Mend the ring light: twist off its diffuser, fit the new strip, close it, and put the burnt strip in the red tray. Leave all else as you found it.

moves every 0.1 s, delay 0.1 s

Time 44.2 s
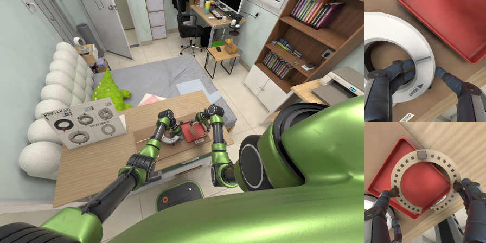C558 R532707364500600500593500463126t500423645i512575646m488574646e546657271 L489717347501600499580499440041t500528644i512469646m488471646e455640277

R465513499503500499500 L489460489500494500500t500527500i500472500m500473500
R473521498 L475464477500486500500t500526500i500475500m500472500
R484525498 L461471466500478500500t500524498i500472495m500476497
R493522498 L451479456500472500500t500523494i500477493m500477493
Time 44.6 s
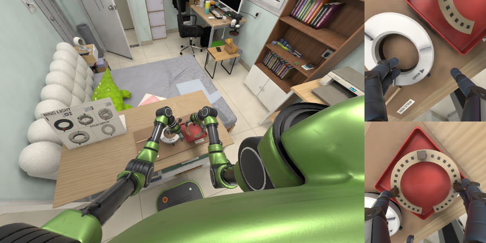C558 R522710365501600502593500464126t500423645i512575646m488574646e545657270 L486707345501600500583499444107t500562646i512438647m488439647e452645270

R497517498 L447483452500469500500t500515494i500486494
R499510498 L445485451499468500500
R500505499 L445485451499467500500m500496498
L447486453499468500500
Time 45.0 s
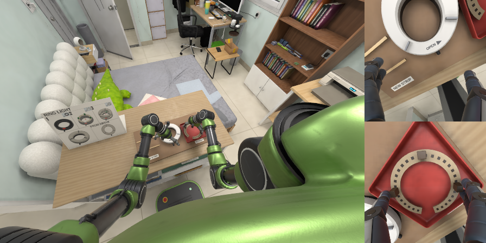C558 R521716365501600503593500464126t500423645i512575646m488574646e545657270 L471701332501600500596499472126t500584640i512417641m488418641e445654251

L450487455499470501500
L460489463500476501500
L470492472500482501500
L482495483
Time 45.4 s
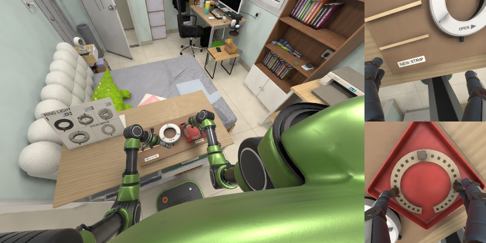C558 R521717365501600503593500464126t500423645i512575646m488574646e545658271 L455696319501600500600499504126t500585640i512416641m488416641e442657233

hold
hold
L499499498500499500500
hold
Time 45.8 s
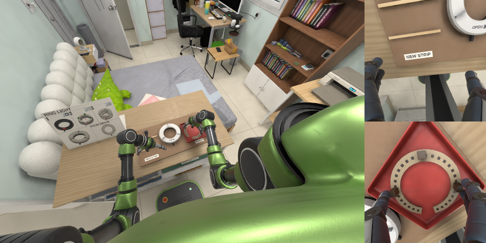C558 R521717365501600503593500464126t500423645i512575646m488574646e545658271 L450695315500600500599500513126t500585640i512416641m488416641e442658229

hold
Rt500508503i500492503m500493503 L500500499
Rt500502501i500497501m500498501
Rt500499500i500501500m500501500
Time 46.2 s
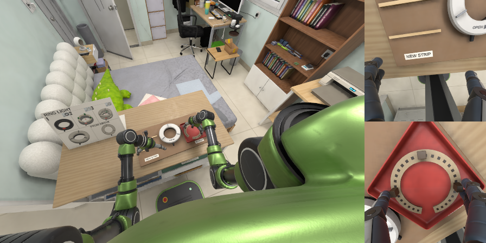C558 R521717365501600503593500464126t500423644i512575646m488574646e545658271 L450695315501600500599499514126t500585640i512416641m488416641e442658228

Rt500498499i500502499m500502500
Rt500497498i500504498m500503499
Rt500496497i500504497m500504498
Rt500495496i500506496m500507495
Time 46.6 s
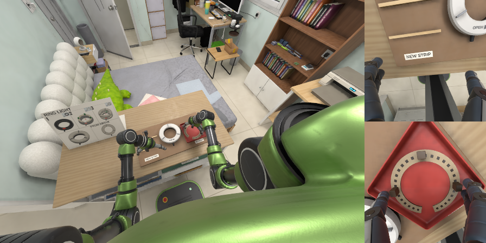C558 R521717365501600503593500464126t500420643i512578645m488577645e545658271 L450695315501600500599499514126t500585640i512416641m488416641e442658228

Rt500496498
hold
Rm500502499
R500498499
R500491499
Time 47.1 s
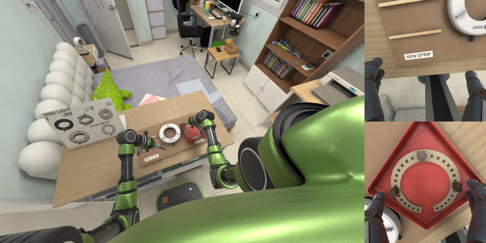C558 R521717365501600503593500464126t500416640i512583641m488583641e545658271 L450695315501600500599499514126t500585640i512416641m488416641e442658228

R500482499
R502471498
R506463495
R519463487499500500500
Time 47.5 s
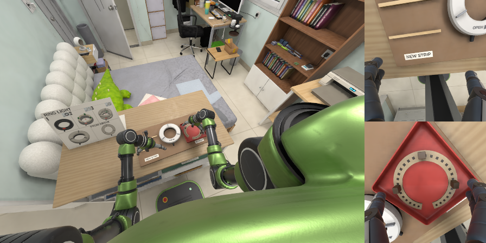C558 R521713365501600503593500464126t500416640i512583641m488584641e545658270 L450695315501600500599499514126t500585640i512416641m488416641e442658228

R532467478
R544473471498500500500
R549477468
R548480468498500500500
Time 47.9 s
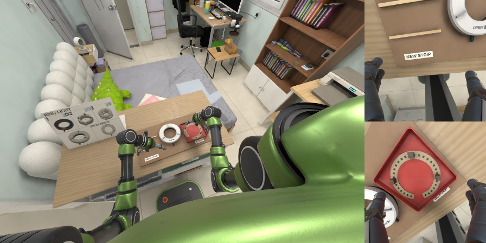C558 R529702360501600503593500464126t500416640i512583641m488584641e546658266 L450695315501600500599499514126t500585640i512416641m488416641e442658228

R545482470498500500500
R536485476
R526489482
R516494489
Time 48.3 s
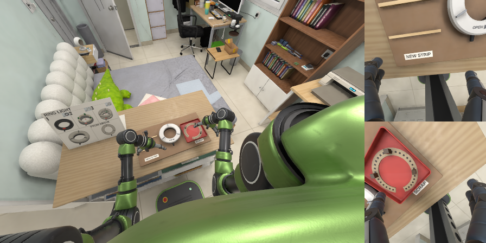C558 R543696351500600501593500463126t500416640i512583641m488584641e546658260 L450695315501600500599499514126t500585640i512416641m488416641e442658229

hold
hold
hold
R500499499
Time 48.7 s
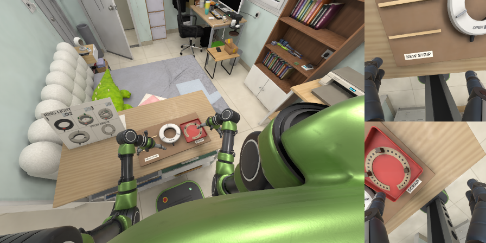C558 R547695348500600501593500464126t500416640i512583641m488584641e545658259 L450695315501600500599499514126t500585640i512416641m488416641e442658229

hold
hold
hold
hold
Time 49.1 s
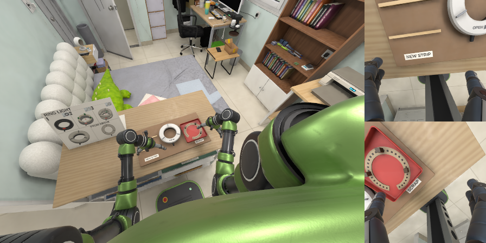C558 R547695348501600500593500464126t500416640i512583641m488584641e545658259 L450695315501600500599499514126t500585640i512416641m488416641e442658229

hold
hold
hold
hold
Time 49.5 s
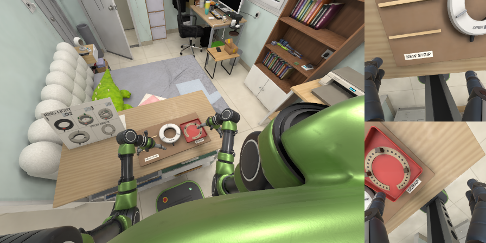C558 R547695348501600500593500464126t500416640i512583641m488584641e545658259 L450695315501600500599499514126t500585640i512416641m488416641e442658229

done
